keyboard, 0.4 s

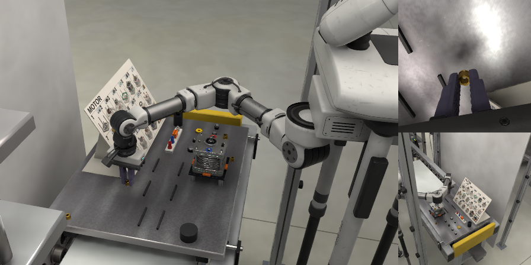R -203 903 1056, -1 100 0, -95 -1 31, 14. Base. Camera 965, 2 56 83, 100 -3 0

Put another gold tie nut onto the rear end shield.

> d65 r57 w25 q30 x14
